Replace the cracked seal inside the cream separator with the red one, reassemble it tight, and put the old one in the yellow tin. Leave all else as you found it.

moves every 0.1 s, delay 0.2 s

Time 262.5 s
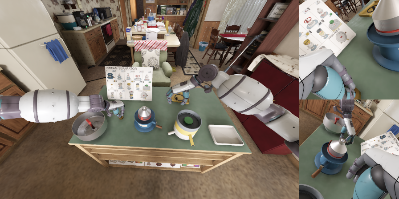C545 R547624366500600500404500526056t521520653i530596655m506596654e646593281 L447662369500600500450500413006t522452654i529435655m506417655e351555286 E500545

Lt500524500i500474500m500490500
Lt500525500m500490500
Lt500517499i500486498m500494500
Lt500508499
hold
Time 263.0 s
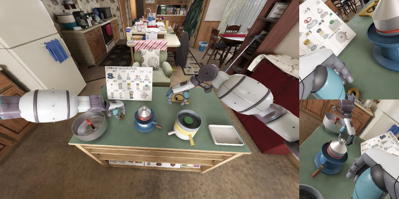C545 R547624366500600500404500526056t521520653i530596655m506596654e646593281 L447662369500600500450500413046t522474654i530410655m506406655e351555286 E500545

hold
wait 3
L500501500
L501502500
L501505500
L500507500
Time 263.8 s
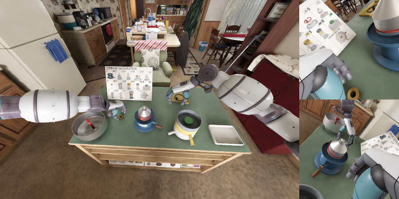C545 R547624366500600500404500526056t521520653i530596655m506596654e646593281 L447663369500600500450500413053t521479653i530406655m506405655e351555286 E500545

L499510500
L499510499
L500510499
L500508499
L499506499
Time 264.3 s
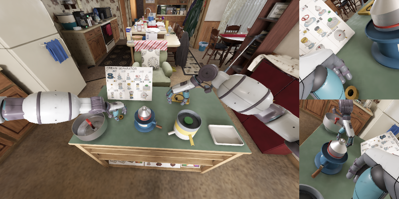C545 R547624366500600500404500526056t521520653i530596655m506596654e646593281 L447667369500600500450500413053t521479653i530406655m506405655e351557287 E500545

L499504500
L499502500
L500501500
hold
hold
